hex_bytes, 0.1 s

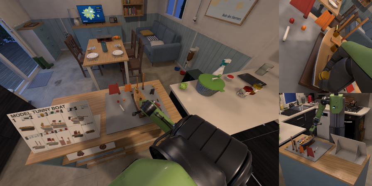R 26 616 360, 7 100 -1, -18 2 98, 6, tips 15 32 124, 16 62 125, 6 45 63, -10 43 56. Base. Head -37 49. Camera 730, 0 75 66, 100 0 0

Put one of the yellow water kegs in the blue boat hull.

800800800800800800FFF7F97F18097FE80E807800800800800800800800800800800800
